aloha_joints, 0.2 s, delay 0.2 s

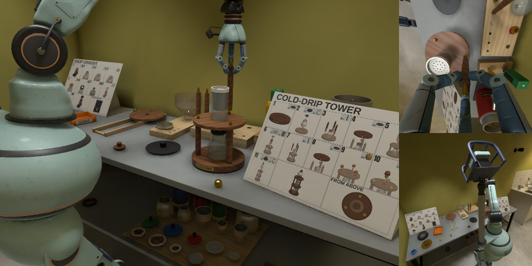R joints 29 29 80 4 65 -1, 488 -269 322, 0 0 -100, 87 -50 0, 14, tips 0 -16 145, 13 7 145, -13 7 145. Torso joints 280. Base. Camera -472 -760 473, 79 51 -34, 54 -84 0
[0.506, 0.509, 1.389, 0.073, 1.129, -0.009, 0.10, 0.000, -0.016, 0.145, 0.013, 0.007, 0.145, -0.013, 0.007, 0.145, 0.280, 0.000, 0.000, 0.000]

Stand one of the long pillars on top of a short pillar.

[0.505, 0.517, 1.398, 0.073, 1.112, -0.009, 0.00, 0.000, -0.006, 0.140, 0.002, -0.001, 0.139, -0.001, -0.001, 0.138, 0.280, 0.000, 0.000, 0.000]
